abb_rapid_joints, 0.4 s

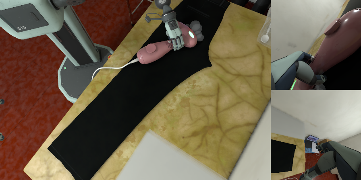R joints 150 -12 46 58 57 -44 -15, 562 21 381, 0 0 -100, 100 0 0, 81, tips 13 -10 103, 18 89 104, 3 90 105, -11 90 102. L joints 159 60 -87 108 -72 8 -72, 260 578 34, 33 7 -94, -92 -19 -33, 32, tips 13 -11 105, 18 -57 105, 3 -55 106, -11 -58 102. Torso joints 618. Camera 740 420 856, -35 -6 -93, 18 98 -13
T_ROB_R: MoveAbsJ [149.5,-12.0,45.6,58.1,56.5,-43.6,-15.4], vmax, fine, tool0;
T_ROB_R: g_MoveTo 80.6;
T_ROB_R: Set_thumb [12.5,-10.3,103.3];
T_ROB_R: Set_index [17.8,89.0,104.3];
T_ROB_R: Set_middle [3.3,89.6,105.3];
T_ROB_R: Set_ring [-10.6,89.9,102.2];
T_ROB_L: MoveAbsJ [159.3,60.3,-87.2,108.3,-72.4,8.0,-72.3], vmax, fine, tool0;
T_ROB_L: g_MoveTo 32.3;
T_ROB_L: Set_thumb [12.9,-11.0,104.6];
T_ROB_L: Set_index [17.6,-57.1,105.3];
T_ROB_L: Set_middle [3.4,-54.7,106.4];
T_ROB_L: Set_ring [-10.5,-57.8,102.3];
Set_torso [618.3];

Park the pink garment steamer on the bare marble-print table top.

T_ROB_R: MoveAbsJ [149.6,-11.8,45.8,58.4,56.5,-43.5,-15.4], vmax, fine, tool0;
T_ROB_L: MoveAbsJ [159.3,58.3,-88.1,109.5,-73.2,7.6,-71.6], vmax, fine, tool0;
T_ROB_L: g_MoveTo 11.0;
T_ROB_L: Set_thumb [15.9,-48.8,92.8];
T_ROB_L: Set_index [16.8,-34.3,97.8];
T_ROB_L: Set_middle [4.2,-41.8,100.4];
T_ROB_L: Set_ring [-9.7,-50.1,100.3];
